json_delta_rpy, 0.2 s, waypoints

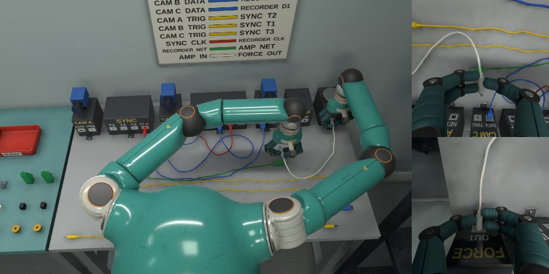R 591 -437 821, -1 0 -100, -20 98 0, 9, tips 0 -15 129, 12 10 131, -12 12 131. L 406 -250 870, 0 0 -100, -17 99 0, 5, tips 0 13 129, 12 -9 130, -12 -9 130. Base. Camera -284 -116 1913, 57 10 -81, 13 -99 -3

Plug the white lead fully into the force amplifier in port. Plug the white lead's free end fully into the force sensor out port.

{"right": {"position": {"x": -11.8, "y": 3.7, "z": 26.6}, "grip": 0.17, "thumb": {"thumb_x": 0.0, "thumb_y": -3.6, "thumb_z": -0.1}, "index": {"index_x": 0.0, "index_y": 9.0, "index_z": -0.5}, "middle": {"middle_x": 0.0, "middle_y": 6.3, "middle_z": 0.0}}, "left": {"position": {"x": -0.1, "y": 0.0, "z": 0.2}, "grip": 0.00, "thumb": {"thumb_x": 0.0, "thumb_y": -5.7, "thumb_z": -3.1}, "index": {"index_x": 0.0, "index_y": 3.7, "index_z": -2.0}, "middle": {"middle_x": 0.0, "middle_y": 4.7, "middle_z": -2.1}}, "base": {"forward": -0.1, "left": 0.0, "turn_left": 0.0}}
